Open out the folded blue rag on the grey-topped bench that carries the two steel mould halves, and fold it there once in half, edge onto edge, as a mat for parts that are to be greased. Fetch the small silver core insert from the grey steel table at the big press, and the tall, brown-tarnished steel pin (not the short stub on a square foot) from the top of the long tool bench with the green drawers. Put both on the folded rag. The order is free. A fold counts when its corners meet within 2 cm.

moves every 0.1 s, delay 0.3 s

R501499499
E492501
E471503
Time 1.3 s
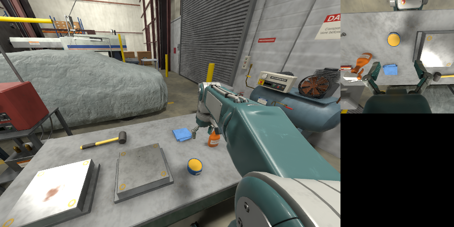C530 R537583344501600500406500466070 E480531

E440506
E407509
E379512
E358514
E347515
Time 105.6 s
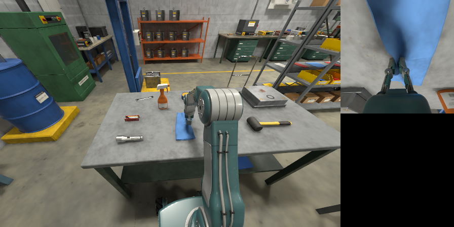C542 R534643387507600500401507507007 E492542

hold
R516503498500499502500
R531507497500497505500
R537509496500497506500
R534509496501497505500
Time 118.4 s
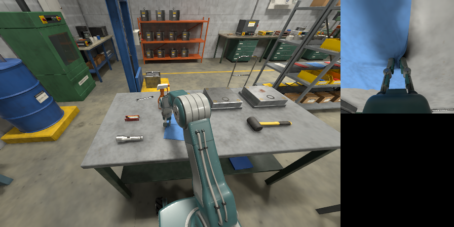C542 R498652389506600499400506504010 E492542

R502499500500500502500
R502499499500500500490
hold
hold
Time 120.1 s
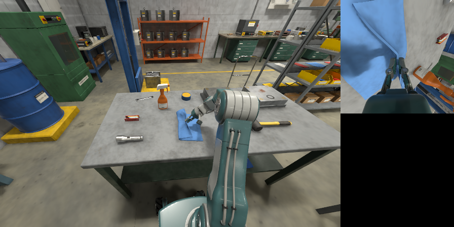C542 R535641388435576502424435503004 E492542

hold
R500499499500500500500
hold
hold
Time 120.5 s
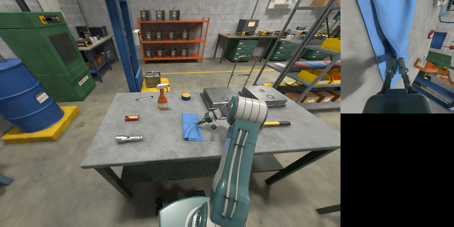C542 R551645387421561503439421501004 E492542

R500498499500500500527
R501497499
R502496499
R503493499500500499500
R508478498500500493500
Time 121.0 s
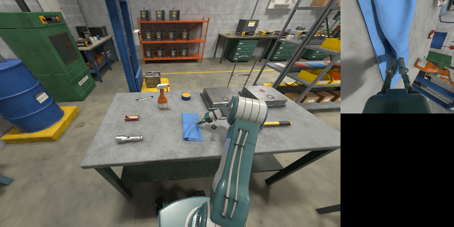C542 R551645387421561503439421502007 E492542

R511463497499500486507
R506457495498498480500
R497460491495496477512
R488464487493494475500
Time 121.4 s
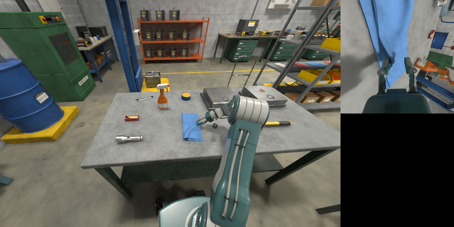C542 R553641387423564503436423502031 E492542

R482467485492493473515
R479468484492492473500
R478468484492492473515
R479469484491492473500
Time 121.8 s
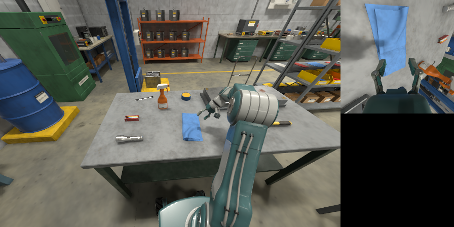C542 R552623383452588493412452502051 E492542

R480471485492493475500
R488481490495496484500
R496492495
hold
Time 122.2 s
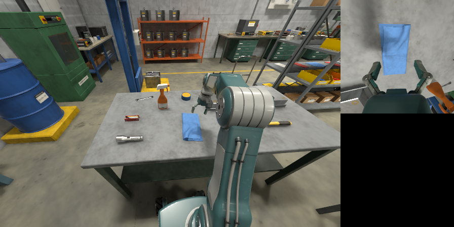C542 R543610376492597479401490495070 E492542

hold
R494518498503509498482
R487536496506518495464
R484543495507522493500
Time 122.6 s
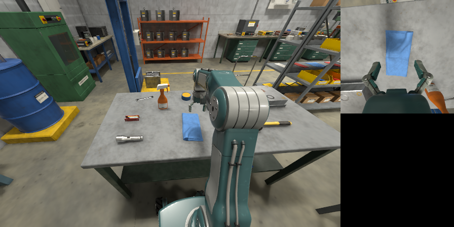C542 R541607375501597476400500493070 E492542

R485542495507522493460
R484542495507522494475
R485541495508522494485
R487539496507520494500
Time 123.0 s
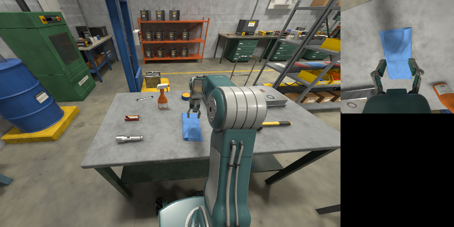C542 R537620374503598482401506514040 E492542

R489536497506517495500
R494527498504511497500
R497518498
R500514498
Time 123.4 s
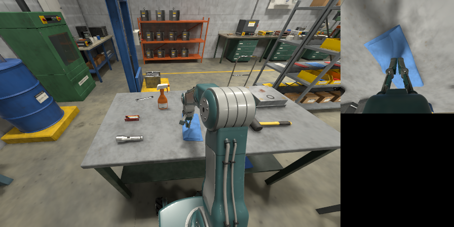C542 R530638372509599490412512545002 E492542

R501513498500500501517
R505507497502500504500
R508501495504500506533
R510499494504500505500
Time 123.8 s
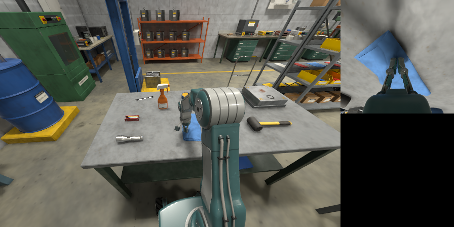C542 R528648372511599493417513554002 E492542

R510500494503500503523
R509502493502500502500
R509502493501500502527
R509504494
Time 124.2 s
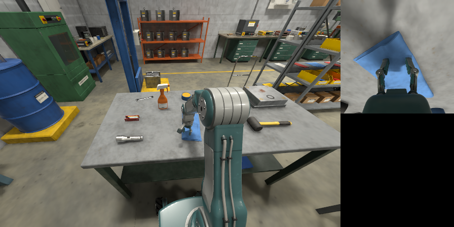C542 R532651370504600497416505555038 E492542

R509503493
R513494491
R517482489
R517473489
